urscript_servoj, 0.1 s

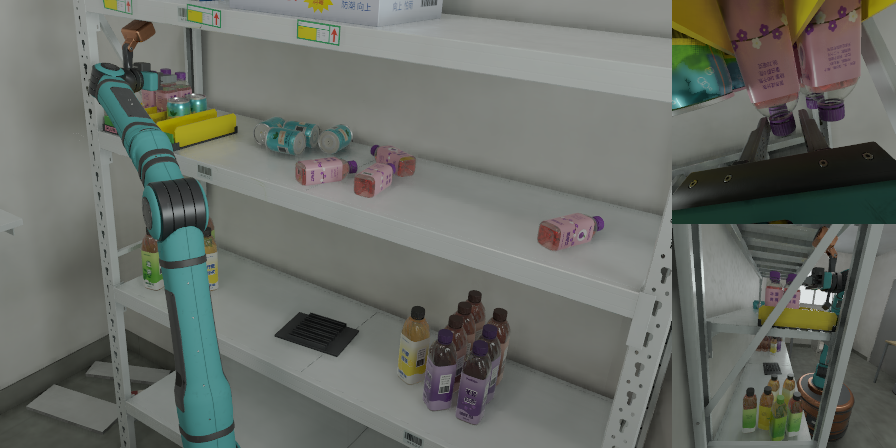R joints -53 11 67 -77 61 73, 698 533 656, 99 -9 -9, 9 100 0, 41. Base. Camera -874 -625 1043, 85 33 -40, 38 -92 5
servoj([-0.9280, 0.1983, 1.1647, -1.3510, 1.0560, 1.2820])
rq_move(161)
set_base([0.000, 0.000, 0.0000])

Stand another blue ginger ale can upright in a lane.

servoj([-0.9671, 0.1704, 1.2006, -1.3671, 1.0920, 1.2997])
